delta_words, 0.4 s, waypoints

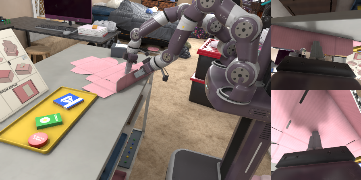R -2 466 1084, -14 99 -4, 30 0 -95, 0. L 52 425 963, -60 68 41, -57 0 -82, 0. Base. Camera 1283, 5 47 88, 100 -10 0

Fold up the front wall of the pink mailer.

R right 2 down 3 tipaway 0 L right 12 up 8 near 34 tipright 1 B500500500
